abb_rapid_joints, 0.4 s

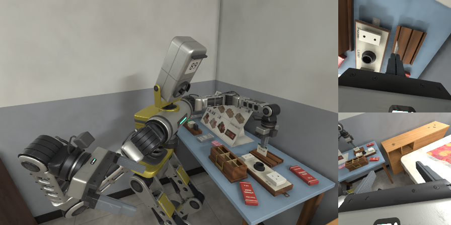R joints 135 133 -64 121 -51 100 -22, 179 -434 339, 80 38 -46, 46 -88 6, 110. L joints 88 48 -84 92 88 -94 5, 486 243 105, 0 0 -100, 63 78 0, 1. Torso joints 328. Base. Camera 382 -630 628, -44 81 -38, 89 46 -5
T_ROB_R: MoveAbsJ [134.7,133.1,-63.9,120.9,-50.7,99.9,-21.9], vmax, fine, tool0;
T_ROB_R: g_MoveTo 110.0;
T_ROB_L: MoveAbsJ [87.7,47.7,-84.5,92.0,88.5,-93.7,5.1], vmax, fine, tool0;
T_ROB_L: g_MoveTo 0.8;
Set_torso [327.5];
Set_base [0.0,0.0,0.0];

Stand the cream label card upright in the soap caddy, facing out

T_ROB_L: MoveAbsJ [91.9,47.8,-82.9,108.1,93.6,-97.5,19.7], vmax, fine, tool0;
T_ROB_L: g_MoveTo 0.0;
Set_base [-0.3,0.0,0.0];
